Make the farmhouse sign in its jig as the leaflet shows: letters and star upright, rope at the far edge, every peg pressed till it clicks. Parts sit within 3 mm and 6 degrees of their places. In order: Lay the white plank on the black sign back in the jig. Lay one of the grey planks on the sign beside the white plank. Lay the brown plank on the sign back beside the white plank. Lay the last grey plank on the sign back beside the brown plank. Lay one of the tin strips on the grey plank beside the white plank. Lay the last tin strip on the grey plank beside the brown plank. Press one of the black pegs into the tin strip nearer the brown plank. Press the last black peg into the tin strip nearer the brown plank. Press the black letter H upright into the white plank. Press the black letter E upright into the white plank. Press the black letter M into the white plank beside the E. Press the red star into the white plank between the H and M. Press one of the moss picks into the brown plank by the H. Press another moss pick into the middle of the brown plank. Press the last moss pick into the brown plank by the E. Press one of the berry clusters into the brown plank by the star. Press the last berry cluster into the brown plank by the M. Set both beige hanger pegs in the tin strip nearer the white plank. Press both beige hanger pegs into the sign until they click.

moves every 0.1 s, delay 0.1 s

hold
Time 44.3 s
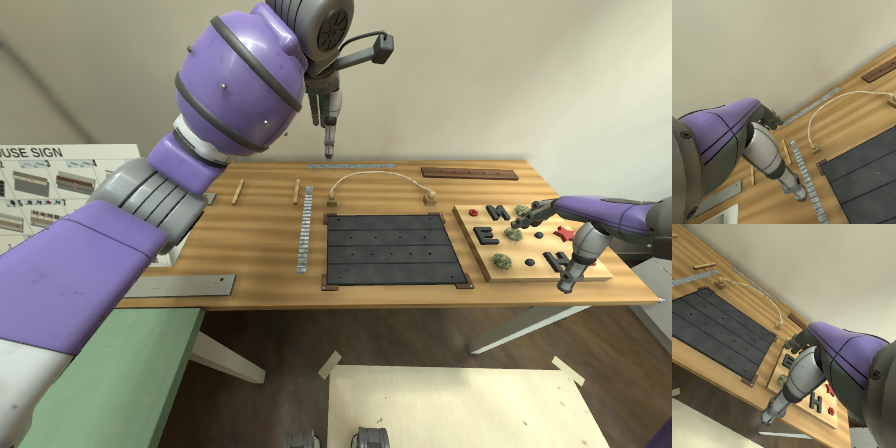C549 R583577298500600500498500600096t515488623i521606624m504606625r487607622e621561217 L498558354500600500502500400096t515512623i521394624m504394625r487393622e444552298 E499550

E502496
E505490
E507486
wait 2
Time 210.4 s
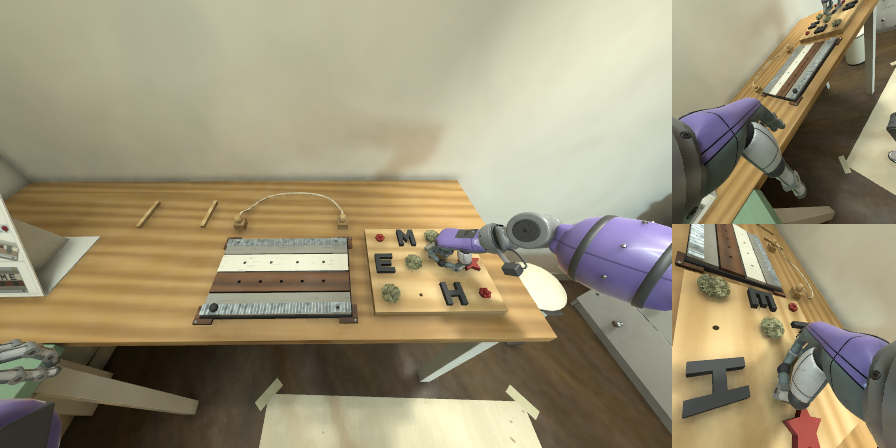C546 R570628331500600500423500564005t518532606i518560608m507543570r490541561e618551255 L386600256500600500449500414093t515508624i521402627m504398625r488397622e404567174 E500547

Ri502491496m500500497r500500497
hold
R500499500t500506497m500500497r500501498
R500494500
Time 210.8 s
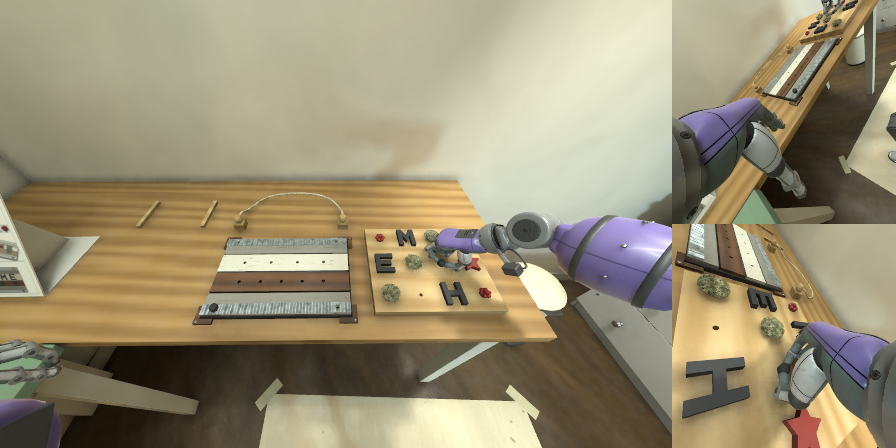C546 R570627331500600500423500564005t518532606i519560608m507543566r490541558e618551255 L386600256500600500449500414093t515508624i521402627m504398625r488397622e404567174 E500547

R500488500
R500486500m500501498r500501499
R499485500
R496482499
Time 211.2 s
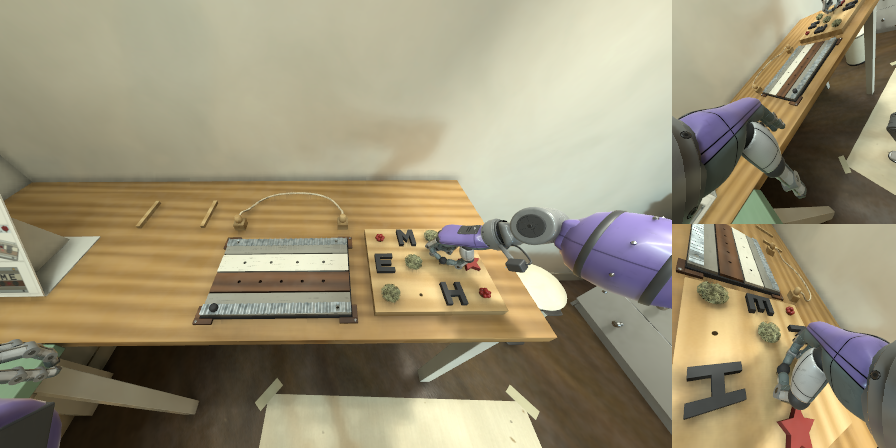C546 R570623331500600500423500564005t518532606i519560608m507544564r490542557e619549254 L386600256500600500449500414093t515508624i521402627m504398625r488397622e404567174 E500547

R491479496
R481484491
R470490487
R459495483
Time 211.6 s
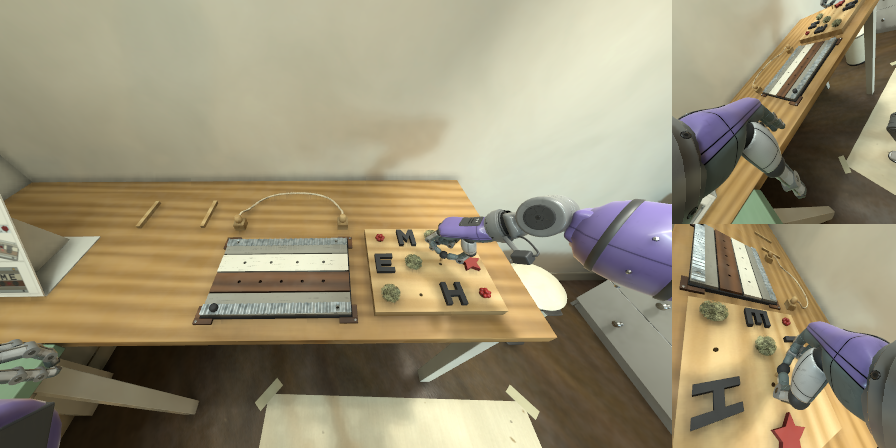C546 R564616329500600500423500564005t518532606i519560608m507544563r490542556e620547254 L386600256500600500449500414093t515508624i521402627m504398625r488397622e404567174 E500547

R453498480e496501509
R450500479
R451500480
R451500479
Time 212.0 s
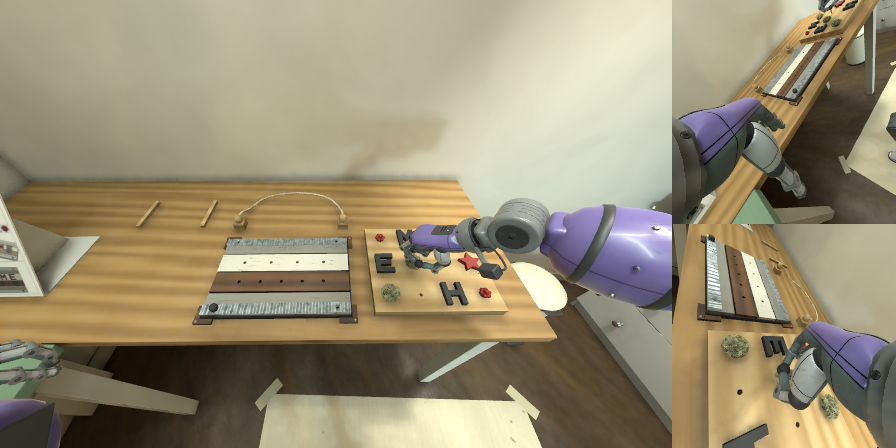C546 R545615320500600500423500564005t518532606i519560608m507544563r490542556e617549258 L386600256500600500449500414093t515508624i521402627m504398625r488397622e404567174 E500547

R450500479
R451500479
R452500479
R455500481
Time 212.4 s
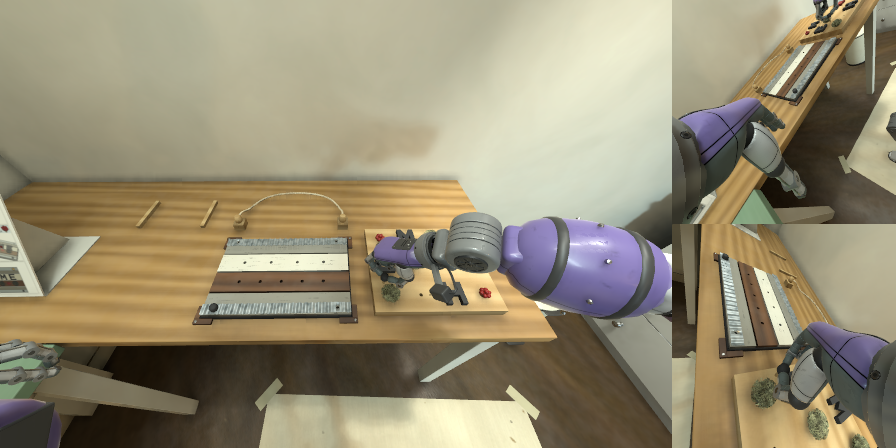C546 R523615311500600500423500564005t518532606i519560608m507544563r490542556e609558267 L386599256500600500449500414093t515508624i521402627m504398625r488397622e404567174 E500547

R458500482e474517521
R465501485
R472503488
R481507492
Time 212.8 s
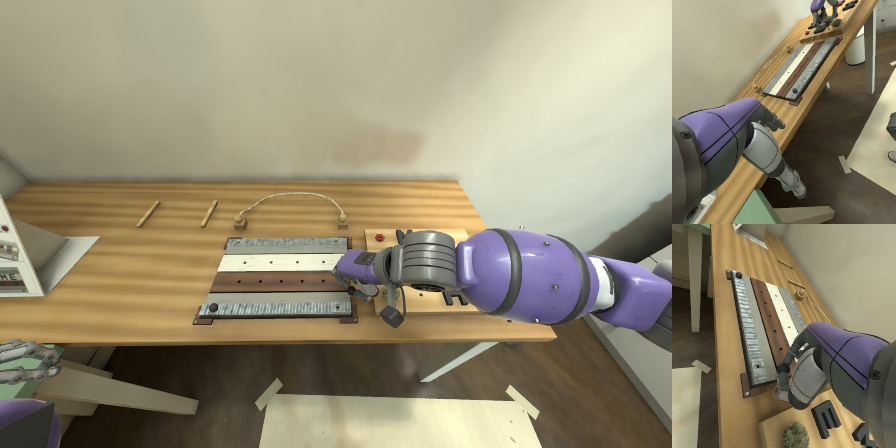C546 R507615304500600500423500564005t518532606i519560608m507544563r490542556e599565274 L386600256500600500449500414093t515508624i521402627m504398625r488397622e404567174 E500547

R489508495
R495507498
R498505499
R500503500
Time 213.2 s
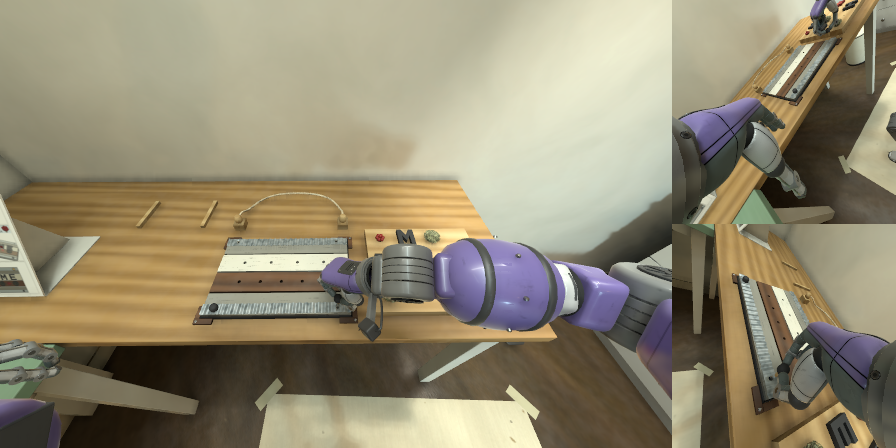C546 R502618303500600500423500564005t518532606i519560608m507544563r490542556e596568275 L386600256500600500449500414093t515508624i521402627m504398625r488397622e404567174 E500547

R500503500
R500503500
R500503500
hold
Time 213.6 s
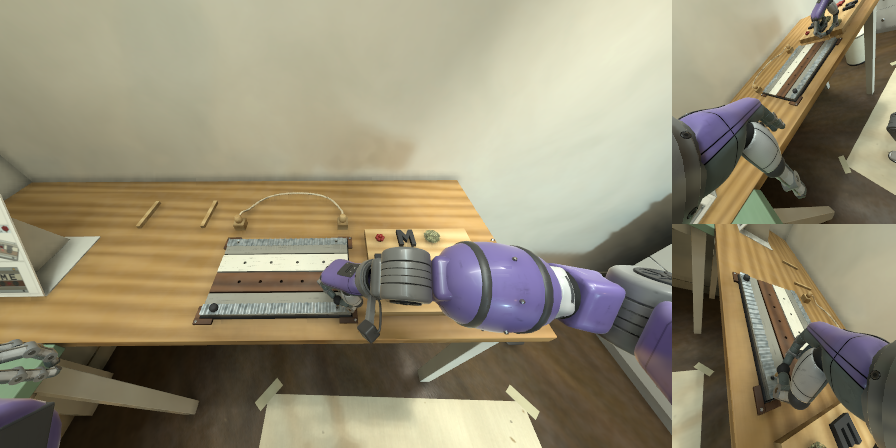C546 R502619303500600500423500564005t518532606i519560608m507544563r490542556e596568275 L386600256500600500449500414093t515508624i521402627m504398625r488397622e404567174 E500547

hold
hold
R500504501t501510495i502487492
R500509502t502513494i503484490m500501500r500501500
R500511501t502514493
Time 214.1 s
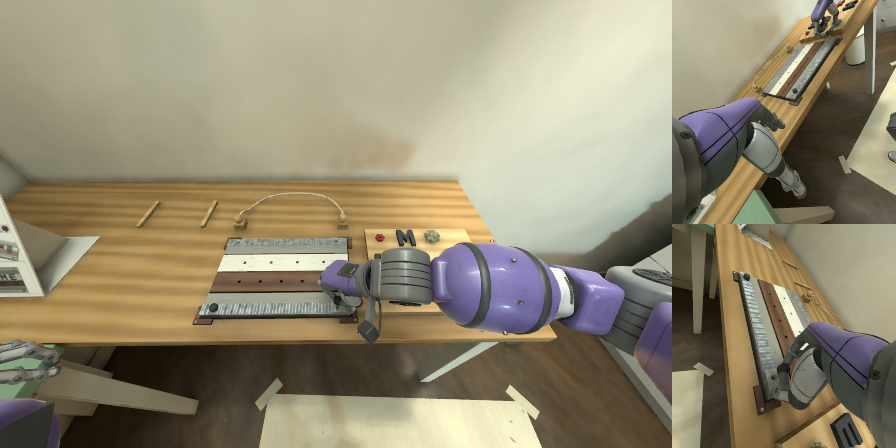C546 R502621303500600500423500564005t518532606i518560608m507544563r490542556e595569274 L386600256500600500449500414093t515508624i521402627m504398625r488397622e404567174 E500547

R500509500500500501500t502515493i504483490
R500507499r500500499
R501507500
R501508500
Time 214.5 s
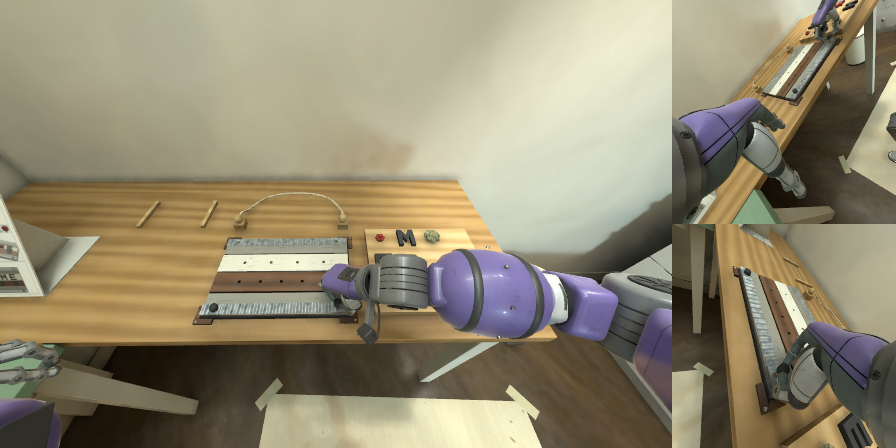C546 R502624303499600500423499564005t518532607i518559608m507545563r490543556e595571273 L386600256500600500449500414093t515508624i521402627m504398625r488397622e404567174 E500547

R501509499
R501510499
R501510499
R501511499
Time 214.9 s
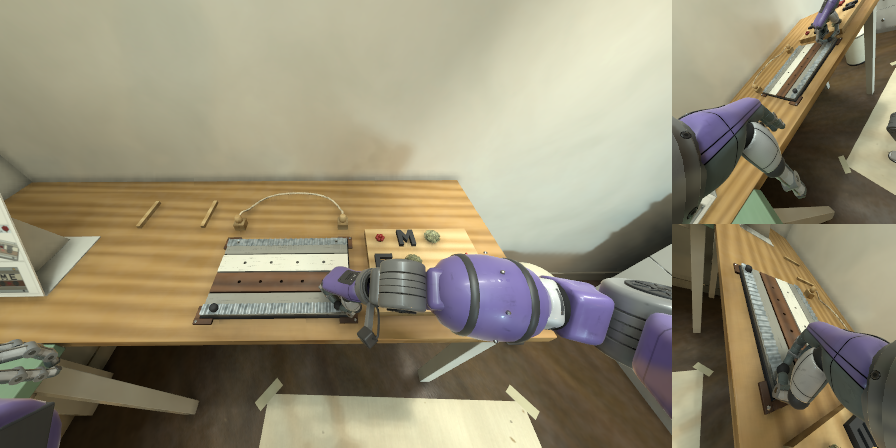C546 R502627303499600500423499564005t518532607i518559608m507545563r490543555e595572272 L386600256500600500449500414093t515508624i521402627m504398625r488397622e404567174 E500547

R501513499500500499500
hold
Rt501516492i503484491
hold
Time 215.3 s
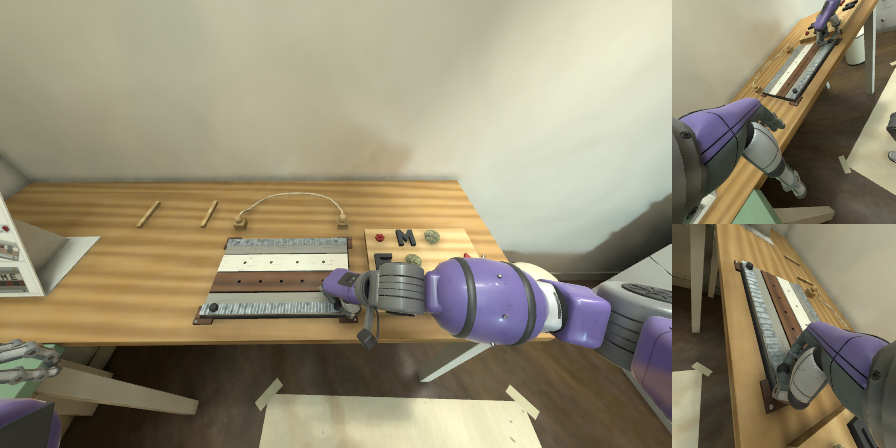C546 R502628303499600501423498564006t519532606i518559608m507545563r490543555e595572272 L386600257500600500449500414093t515508624i521402627m504398625r488397622e404567175 E500547

hold
R500504498
R500501498t500512494i501487493
Rt500504498i500495498
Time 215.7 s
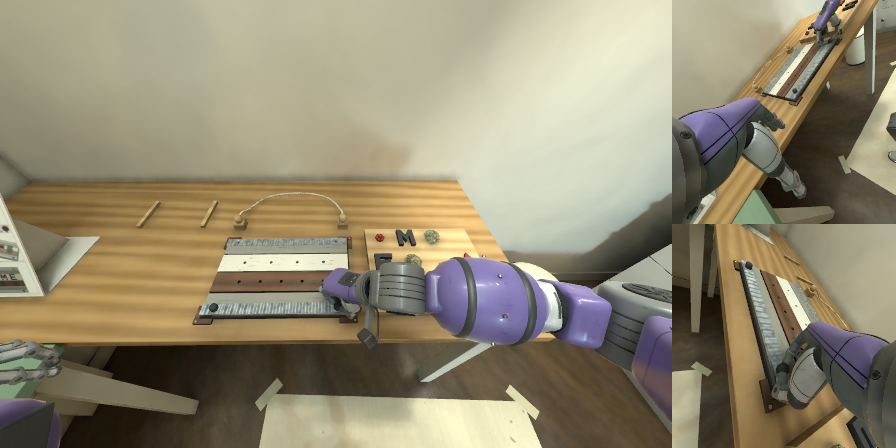C546 R503628303499600501423499564006t519532607i520560608m507545563r490543555e595572272 L386600256500600500449500414093t515508624i521402627m504398625r488397622e404567174 E500547

R500501499t500499500i501500500
Rt501498500i501501500
Rt501497500i501502500
Rt500497500i500502500
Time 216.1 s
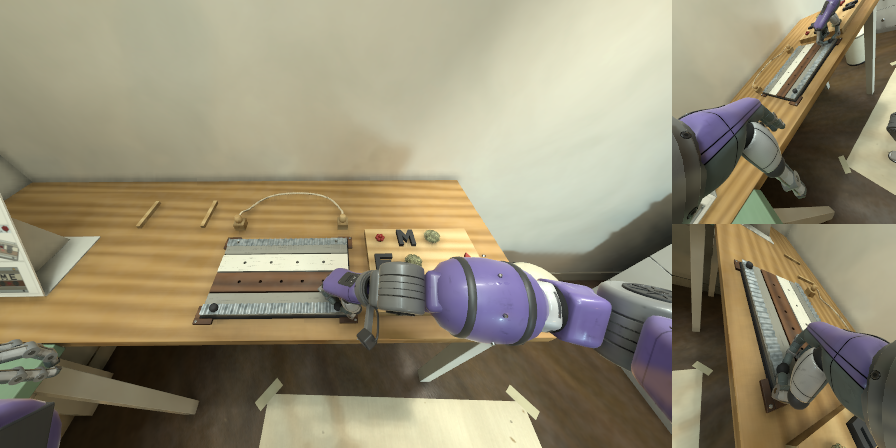C546 R503628303499600501423499564008t519530607i519561608m507545563r490543555e595572272 L386600256500600500449500414093t515508624i521402627m504398625r488397622e404567174 E500547

R500500499t499494500i499507500m500499502r500499502
Rt499496500i499508500m500499505r500499505
Rt498498500i498507500m500498507r500497506
Rt499501500i498504500m500499507r500498506
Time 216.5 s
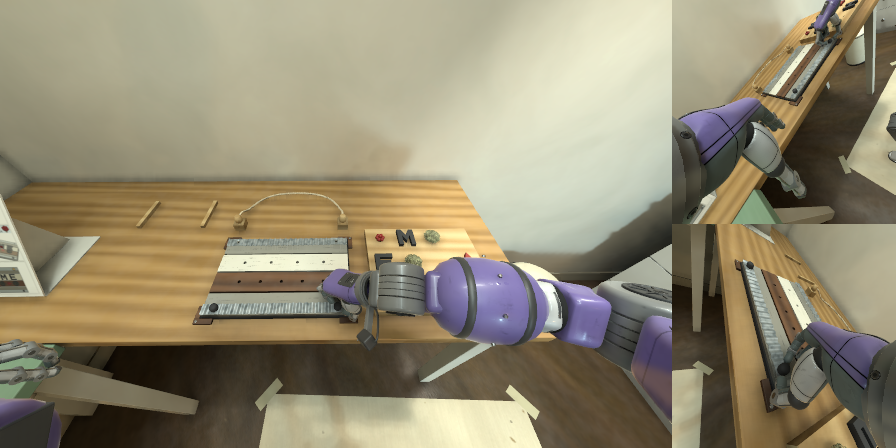C546 R503628303500600500423499564016t518525606i519568608m507544567r490542559e595572272 L386600256500600500449500414093t515508624i521402627m504398625r488397622e404567174 E500547

R500499500i498502500m500500506r500499505
R500494500i498501500r500500504
R500488500t500503500i500498500e502492505
R500486500t500505500i500495500
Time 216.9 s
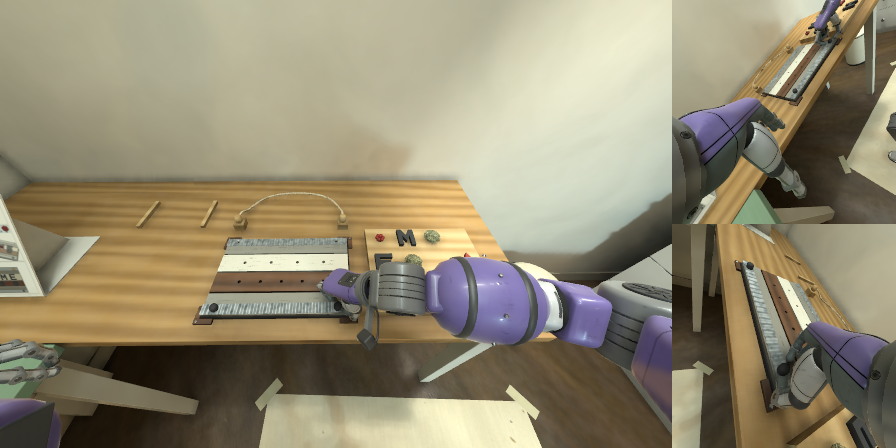C546 R502626303499600500423499564016t517526607i517571608m507544574r490540565e595571273 L386600256500600500449500414093t515508624i521402627m504398625r488397622e404567174 E500547

R500487501t500504500i501495500
R500491501t500502500i501495500
R500495500i501495500
R500499500t500501500i500495500
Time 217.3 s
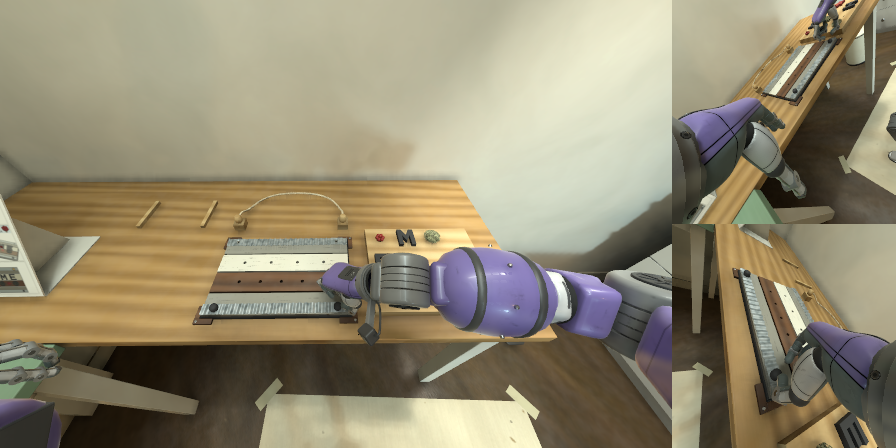C546 R503622303500600501423499564009t517531607i518564608m507544574r490540566e596569274 L386600256500600500449500414093t515508624i521402627m504398625r488397622e404567174 E500547

R500501500t500502500i500495500
R500502500t500503500i500495500
R500504500t500503500i501495500
R500506500t500503500i501495500
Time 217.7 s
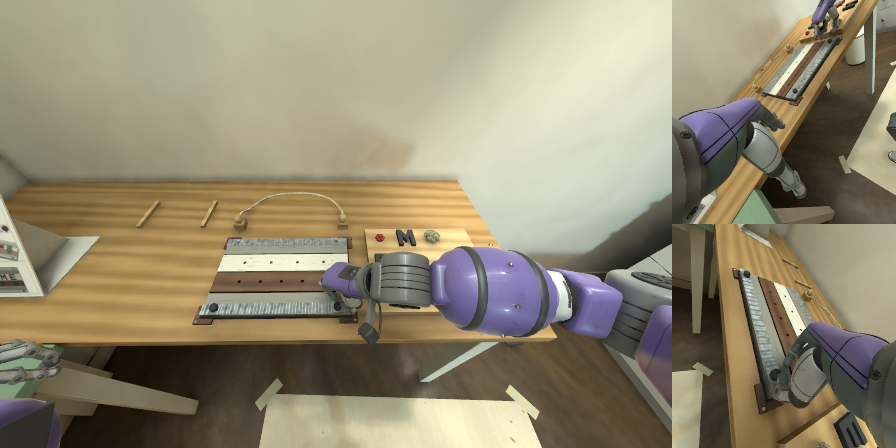C546 R503622303500600500423499564003t517533607i518558608m507544574r490540566e596569274 L386600256500600500449500414093t515508624i521402627m504398625r488397622e404567174 E500547

R500507500t500503500i501495500
R500507500t500503500i500495500
R500507500t500503500
R500506500t500503500
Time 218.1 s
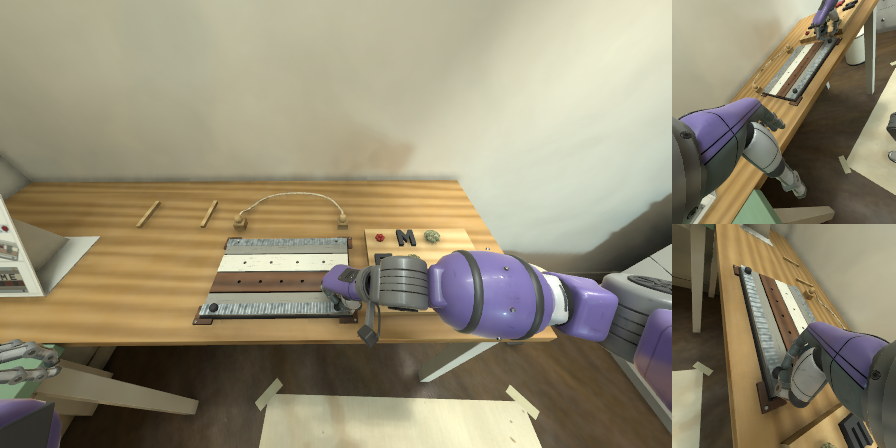C546 R502625303500600501423499564000t517537607i519552608m507544574r490540566e595571273 L386600256500600500449500414093t515508624i521402627m504398625r488397622e404567174 E500547

R501507499t500504499
R501507499t500504500
Rt500504500
hold
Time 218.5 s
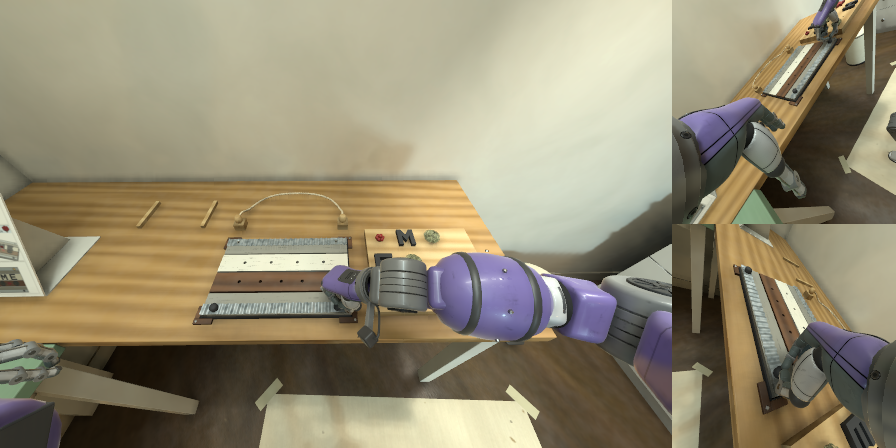C546 R502625303499600501423499564000t517538606i519552607m507544574r490540566e596571273 L386600256500600500449500414093t515508624i521402627m504398625r488397622e404567174 E500547

hold
R500500500t500504500
R500493500t501502499i500498500
R500485500t502508495i502492495m500500498r500500498
R500478500t502513491i503487491m500500497r500500497
R500473500t502515491i503486491m500500497r500500497
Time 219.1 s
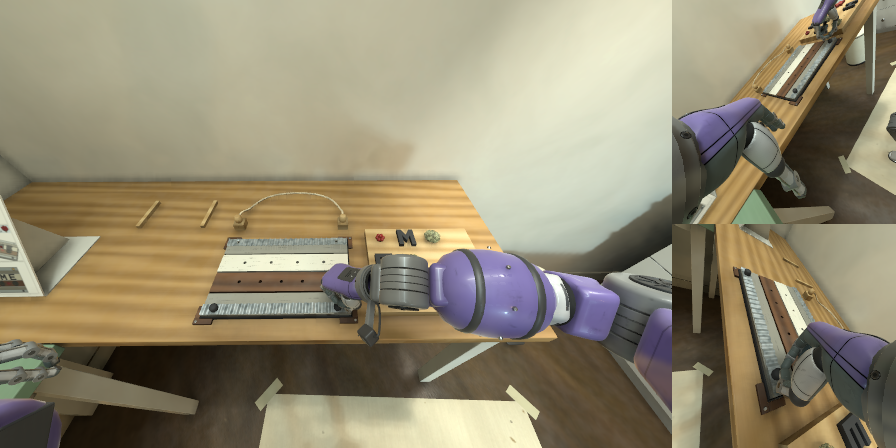C546 R503621303500600500423499564000t518540606i519550607m507544573r490540565e596569274 L386600256500600500449500414093t515508624i521402627m504398625r488397622e404567174 E500547

R500473500i503487491m500500497r500500497e502485508
R500482500m500500497r500500497
Rt502516491m500500497r500500497
Rm500500497r500500497
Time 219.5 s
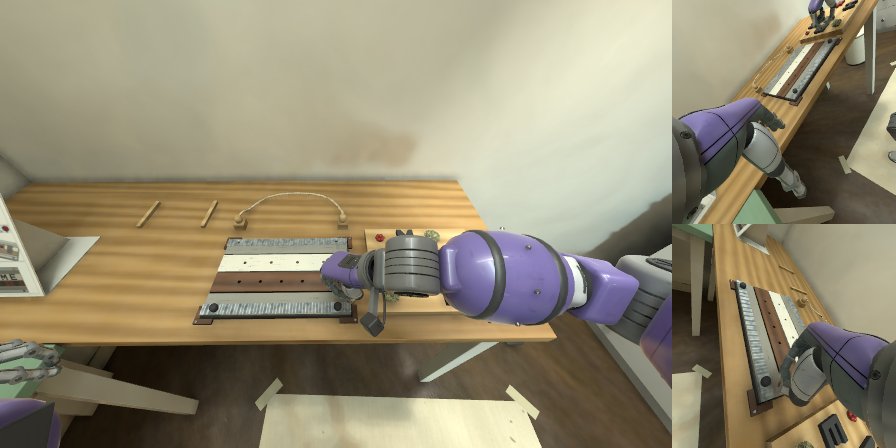C546 R503612303500600501423499564000t517540606i519550607m507544569r490540561e596565276 L386600257500600500449500414093t515508624i521402627m504398625r488397622e404567174 E500547

R500500500t502515490m500500497r500501497
Rt502515491m500500497
Rt502512493i502489494
Rt502504505i499501508m499496508
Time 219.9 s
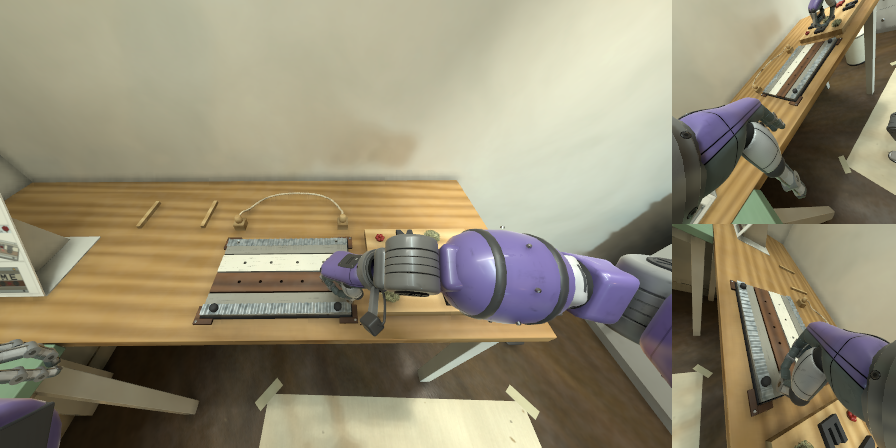C546 R503612303500600500423499564000t517541606i519550608m507544565r490541557e596565276 L386600256500600500449500414093t515508624i521402627m504398625r488397622e404567174 E500547

Rt498483517i498524519m498507538r500499502
Rt498459517i500545517m497541557r500499506
Rt496452509i505547506m499557547r500499508
Rt500466500i506529497m501549520
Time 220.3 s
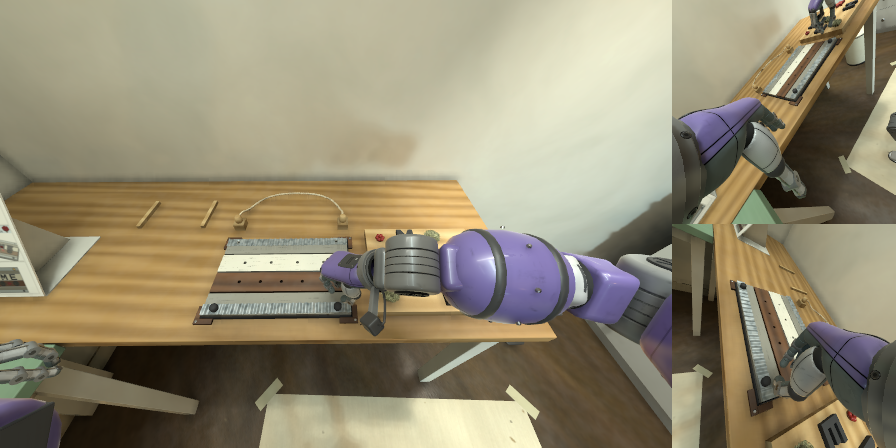C546 R503612303500600500423499564047t516513626i518585628m504564617r490540561e596565276 L386600256500600500449500414093t515508624i521402627m504398625r488397622e404567174 E500547

Rt500484497i504513497
Rm502514499
Rt500497499m501508500
R502500500t500505501i500495501m500497500
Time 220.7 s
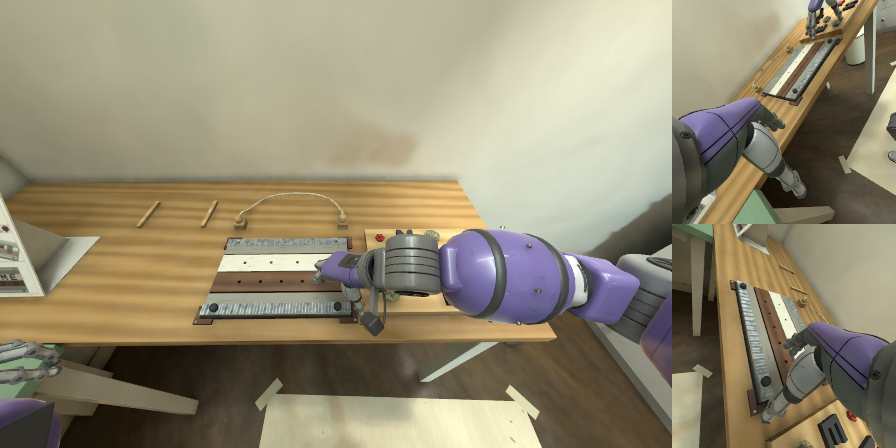C546 R503612303500600500423499564096t515489623i523606624m506604625r490540566e596565276 L386600256500600500449500414093t515508624i521402627m504398625r488397622e404567174 E500547

R512499501500497500500t500512501i500490501m500488500
R525498503500492500500t500515501i501488501
R538498504500488500500t500512500i501489500m500488500
R546500505500486500500t500511500i500489500m500488500
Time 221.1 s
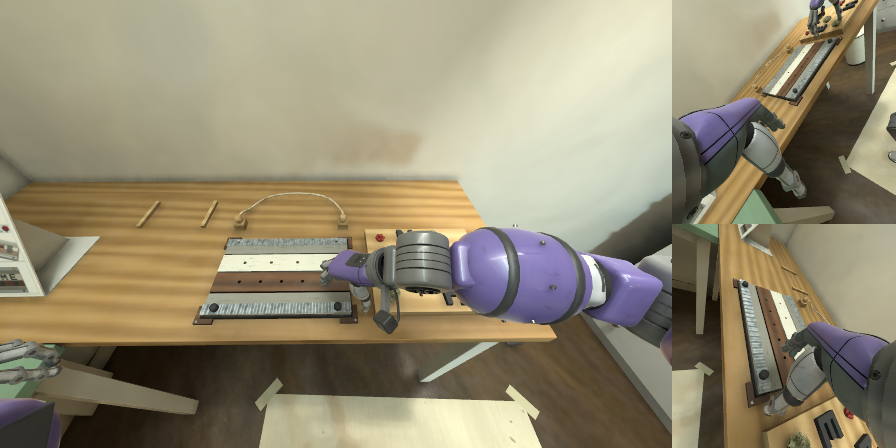C546 R510612304500600501418499558077t515502625i524594626m506594625r490540566e605559271 L386600256500600500449500414093t515508624i521402627m504398625r488397622e404567174 E500547

R550501505499486500500t500506500i500491500m500495500
R552500505499485500500t500504500i500496500m500496500
R551499506500485500500t500502500i500501500
R552500506500484500500t500510499i500497499m500494499r500501499
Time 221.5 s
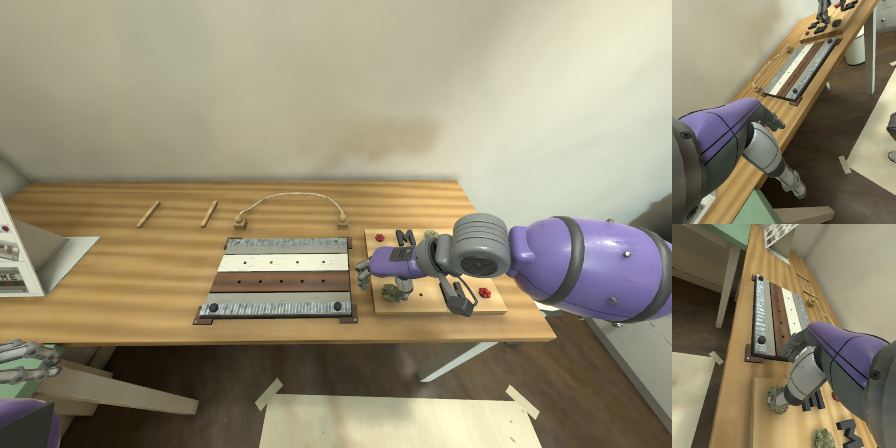C546 R531612306500600500408500539060t515510624i524584626m506585625r490540566e617548258 L386600256500600500449500414093t515508624i521402627m504398625r488397622e404567174 E500547

R551500505500484500500t500501500i500499500m500499500r500500501
R551500505500484500500i500499500r500500501
R550500504499485499500
R548501504499485499500
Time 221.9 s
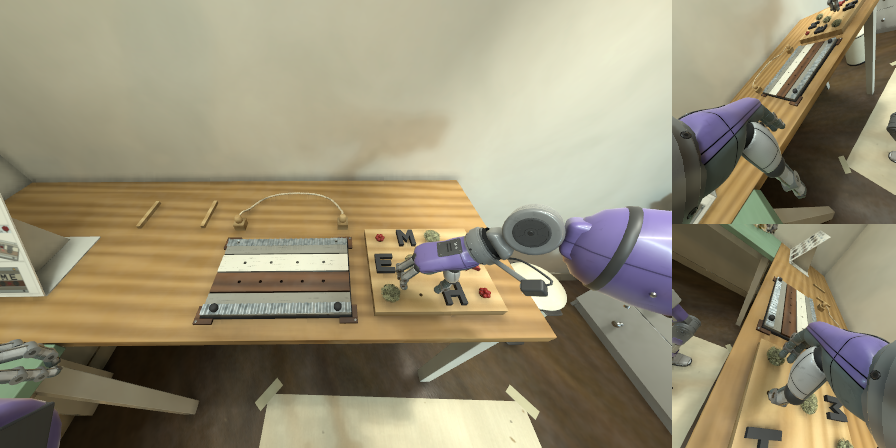C546 R553612308499600500402499518056t515512624i524583625m506583625r490540566e622544250 L386600256500600500449500414093t515508624i521402627m504398625r488397622e404567174 E500547

R542501504500487500500
R533502504500489500500
R520502502
R507501501500498499500
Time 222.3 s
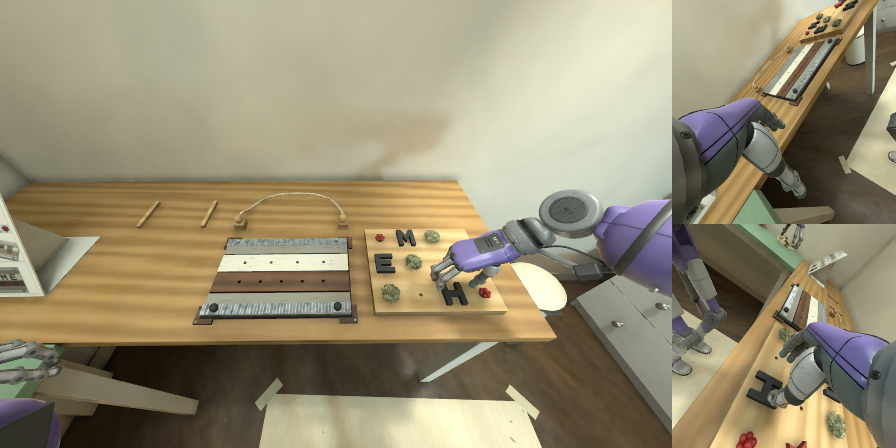C546 R569612309499600500400499500057t515511624i524583625m506583625r490540566e622544248 L386600256500600500449500414093t515508624i521402627m504398625r488397622e404567174 E500547

hold
hold
R499510500e499500504
R498520500
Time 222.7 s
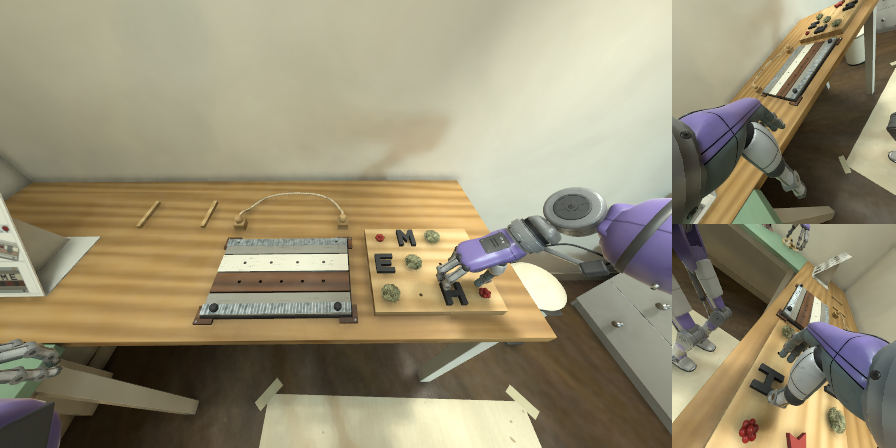C546 R570613309500600500400500500057t515511624i524583625m506583625r490540566e622544249 L386600256500600500449500414093t515508624i521402627m504398625r488397622e404568174 E500547

R499520500500499500500
R499517499
R500513500
R500511500
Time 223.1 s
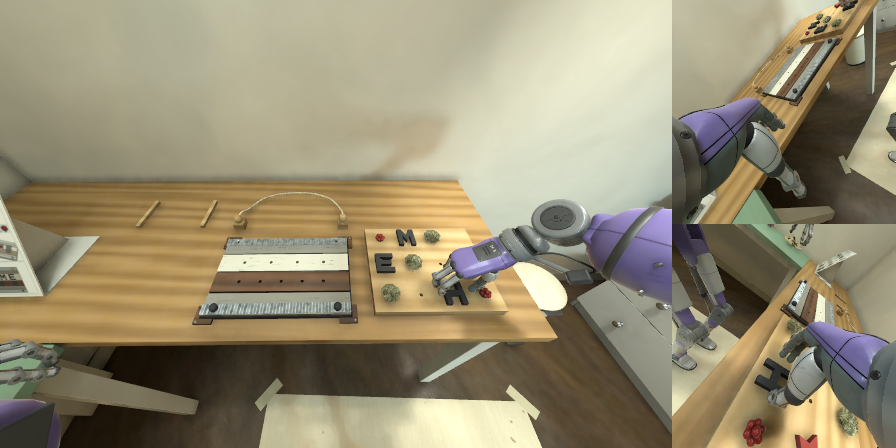C546 R569620309500600500400500499057t515511624i524583625m506583625r490540566e621546251 L386599256500600500449500414093t515508624i521402627m504398625r488397622e404567174 E500547

R500507500
hold
hold
Rt500503500i500497500m500497500
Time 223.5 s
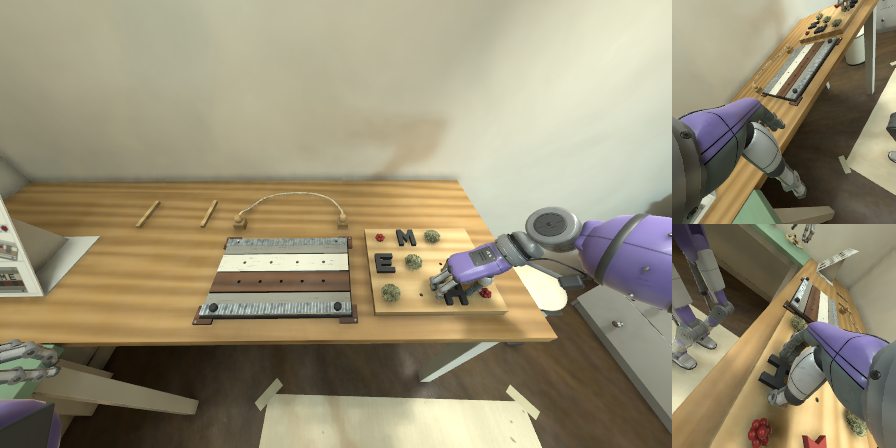C546 R569623309500600500400500499057t515511624i524583625m506583625r490540566e621547251 L386599256500600500449500414093t515508624i521402627m504398625r488397622e404567174 E500547

Rt500505500i500495500m500495500
Ri500495500m500495500
Rt500504500i500495500m500495500
Rt500504500i500495500m500495500
Rt500504500i500495500m500495500
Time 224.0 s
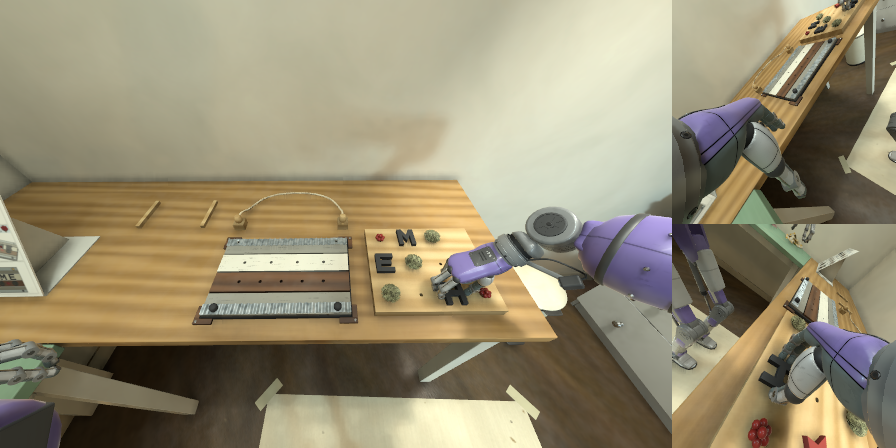C546 R569623309500600500400500499045t515516624i524577625m506576625r490540566e621547251 L386599256500600500449500414093t515508624i521402627m504398625r488397622e404567174 E500547

Rt500499500i500498500m500499500
Rt500510498i499496499m500496498r500500499
Rt501522495i499491498m500491497r500500497
Rt502530492i499487497m500487496
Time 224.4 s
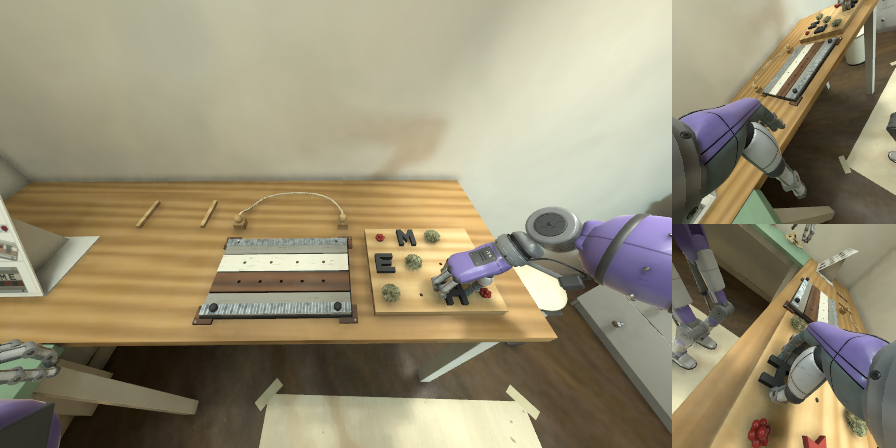C546 R569623309500600500400500499042t515517624i524575625m506574625r490540566e621547251 L386599256500600500449500414093t515508624i521402627m504398625r488397622e404567174 E500547

Rt502528493i499486497r500500497
Rt502528493i499485497m499485496r500500497
Rr500500497
R500499500r500500497
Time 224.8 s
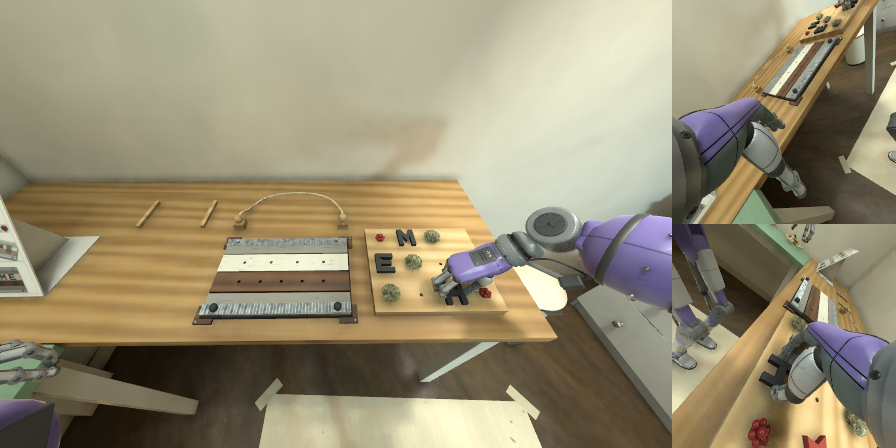C546 R570623309500600500400500499040t515519624i524574625m506574625r490540561e621547251 L386599256500600500449500414093t515508624i521402627m504398625r488397622e404567174 E500547

R500493500
R500487500t503529492i498486497r500501497
R499484500
R497483501
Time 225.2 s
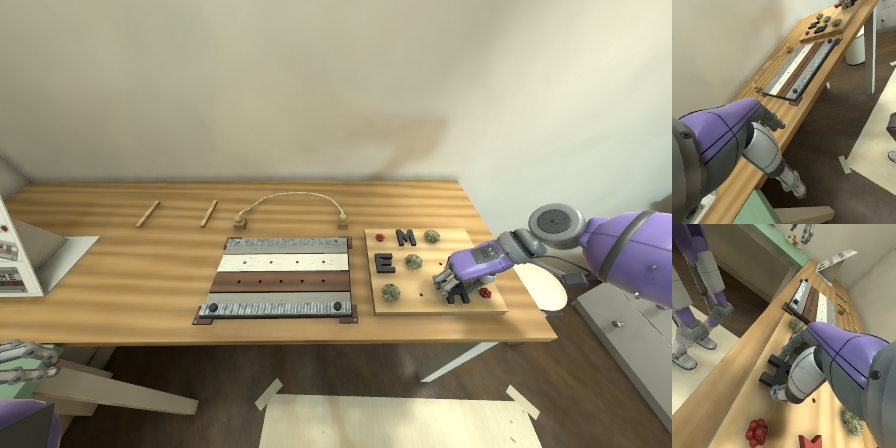C546 R569619309500600500400500499040t515518624i524574625m506574625r490541558e621545250 L386599256500600500449500414093t515508624i521402627m504398625r488397622e404567174 E500547

R490481502r500501499
R479481504
R465487506
R455495508499500500500r499501499e488505525
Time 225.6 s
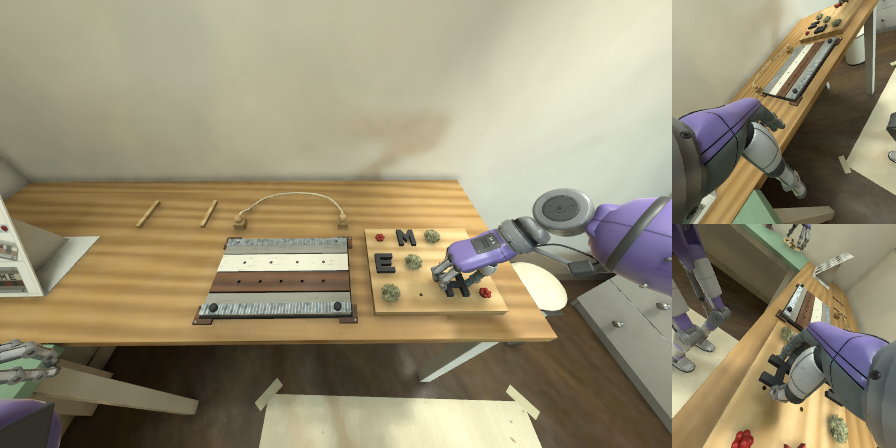C546 R563611310500600500400500499040t515519624i523574625m506574625r490542557e620545253 L386599256500600500449500414093t515508624i521402627m504398625r488397622e404567174 E500547

R448499510e483506532
R445500510
R445500509
R445499509
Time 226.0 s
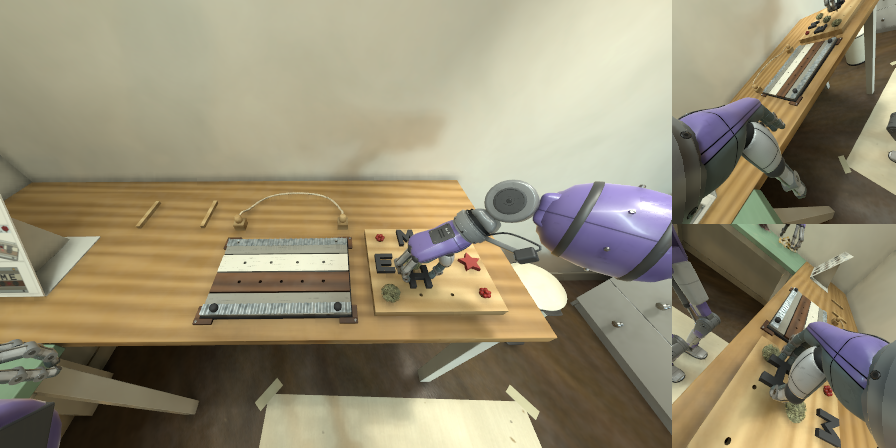C546 R541611314500600499400500499040t515519624i523574625m506574625r489543556e612548267 L386600256500600500449500414093t515508624i521402627m504398625r488397622e404567174 E500547

R446499510
R445500510e468506533
R445500510e465504532
R445500510e462505530
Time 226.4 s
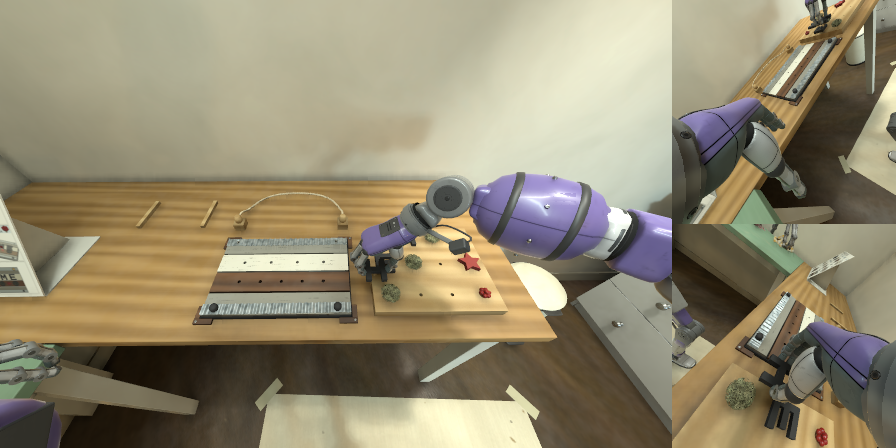C546 R518611319500600499400500499040t515519624i523574625m506574625r489543556e598551281 L386600256500600500449500414093t515508624i521402627m504398625r488397622e404567174 E500547

R445500510e459505528
R445500510e457504525
R445499510e455503522
R445500510e452503520
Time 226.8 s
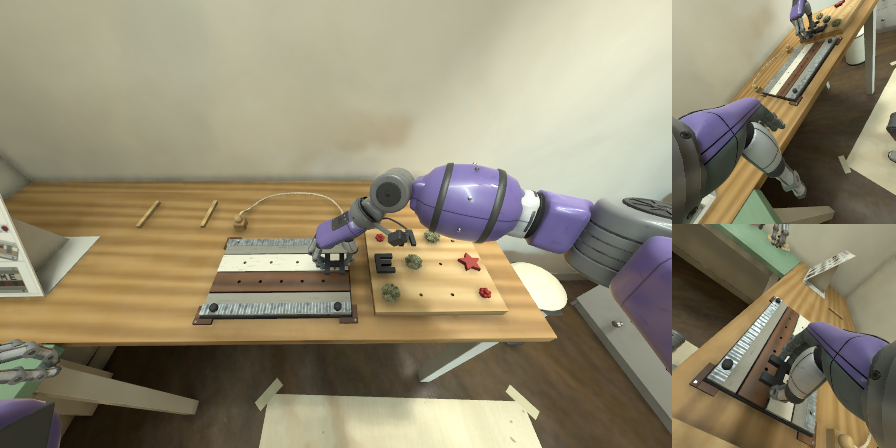C546 R494611323500600499400500499040t515519624i523574625m506574625r489543556e579553292 L386600256500600500449500414093t515508624i521402627m504398625r488397622e404567174 E500547

R445500509e450502516
R445500509e448502513
R446500510e447501509
R446500510e445501505
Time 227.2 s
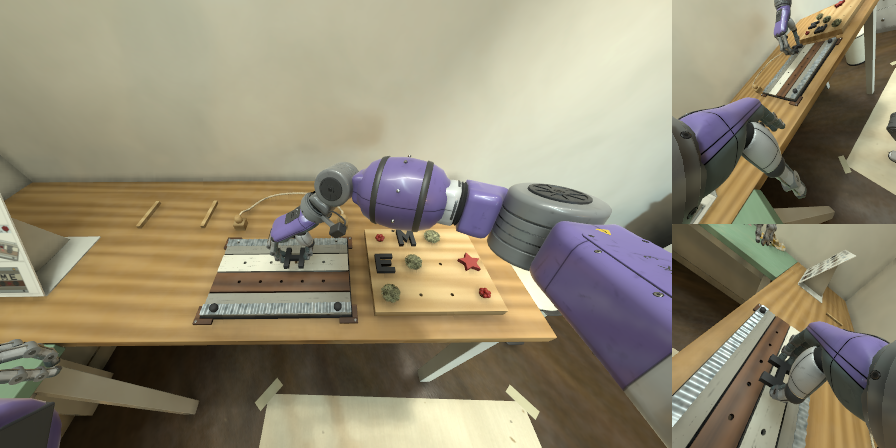C546 R470611327500600499400500499040t515519624i523574625m506574625r489543556e557554298 L386600256500600500449500414093t515508624i521402627m504398625r488397622e404567174 E500547

R448499510e444499501
R450500509
R459502508
R466505506
